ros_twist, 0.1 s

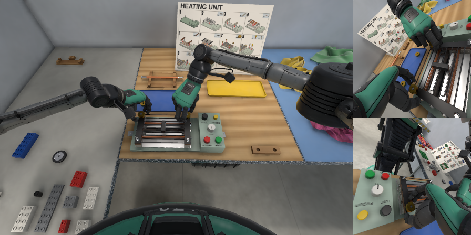R 458 -41 864, 0 -1 -100, -79 62 0, 38, tips 15 20 124, 24 73 125, 6 73 125, -10 40 63, -21 39 56. L 460 135 864, -1 1 -100, -79 62 1, 40, tips 15 -18 124, 24 -73 126, 7 -73 126, -10 -40 62, -21 -39 57. Base. Head 0 52. Camera 99 0 1362, 57 0 -82, 0 -100 0

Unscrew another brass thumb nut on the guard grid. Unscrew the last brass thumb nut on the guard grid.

right_twist: {linear: {x: -0.004, y: 0.007, z: 0.001}, angular: {x: 0.02, y: 0.04, z: -1.54}}
right_gripper: {position: 0.038}
right_thumb: {thumb_x: 0.000, thumb_y: 0.000, thumb_z: 0.000}
right_index: {index_x: 0.000, index_y: 0.000, index_z: 0.000}
right_middle: {middle_x: 0.000, middle_y: 0.000, middle_z: 0.000}
right_ring: {ring_x: 0.001, ring_y: -0.002, ring_z: 0.018}
right_little: {little_x: 0.000, little_y: 0.000, little_z: 0.000}
left_twist: {linear: {x: 0.007, y: 0.004, z: 0.001}, angular: {x: -0.01, y: -0.01, z: -1.57}}
left_gripper: {position: 0.038}
left_thumb: {thumb_x: 0.000, thumb_y: 0.000, thumb_z: 0.000}
left_index: {index_x: 0.000, index_y: 0.000, index_z: 0.000}
left_middle: {middle_x: 0.000, middle_y: 0.000, middle_z: 0.000}
left_ring: {ring_x: 0.000, ring_y: 0.000, ring_z: 0.000}
left_little: {little_x: 0.000, little_y: 0.000, little_z: 0.000}
cmd_vel: {linear: {x: 0.000, y: 0.000}, angular: {z: 0.00}}
head: {pan: 0.00, tilt: 0.00}
